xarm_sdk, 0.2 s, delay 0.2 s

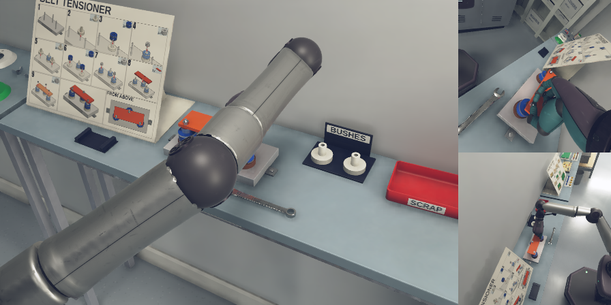R 624 -70 961, 0 0 -100, -20 98 0, 2, tips 18 34 106, 19 58 108, 6 45 63, -10 43 56, -22 42 51. Base. Camera -100 -523 1641, 64 43 -64, 52 -85 -6
arm.set_servo_cartesian([624.2, -69.9, 960.6, 179.9, 0.2, -168.6])
arm.set_gripper_position(20)
arm.move_thumb(18.1, 34.1, 106.1)
arm.move_index(19.3, 57.6, 108.4)
arm.move_middle(6.2, 45.1, 62.5)
arm.move_ring(-10.3, 42.8, 56.1)
arm.move_little(-22.1, 42.1, 50.8)
base.move(0.0, 0.0, 0.0)

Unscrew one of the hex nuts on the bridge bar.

arm.set_servo_cartesian([624.3, -73.4, 963.0, 180.1, 0.0, -205.5])
arm.set_gripper_position(87)
arm.move_thumb(18.1, 29.0, 107.0)
arm.move_index(18.2, 62.8, 108.6)
arm.move_ring(-10.4, 41.4, 56.1)
arm.move_little(-21.7, 42.1, 50.7)
base.move(0.0, -0.1, 0.0)
